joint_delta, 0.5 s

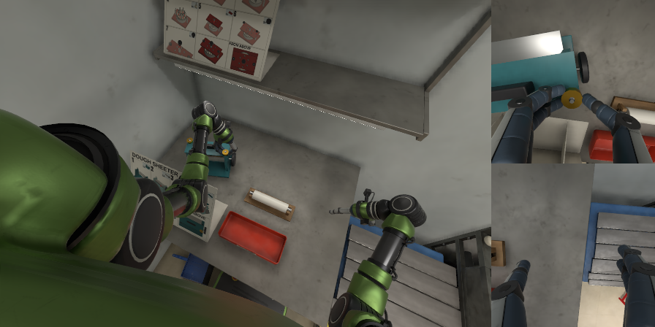R joints 12 6 97 41 -106 75, 518 -239 1003, 17 0 -98, 17 -98 3, 126, tips 0 -75 146, 12 74 147, -12 74 147. L joints 24 23 76 40 -109 81, 572 366 1021, 0 0 -100, 9 -100 0, 25, tips 0 21 146, 12 -20 147, -12 -21 147. Torso joints 816. Base. Head 26 57. Camera 97 31 1808, 49 24 -84, 44 -90 0

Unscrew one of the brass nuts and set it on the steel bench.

R500499501500500500500 L502496506503510519479t500463479i500528487m500528488 B500500500 E499500
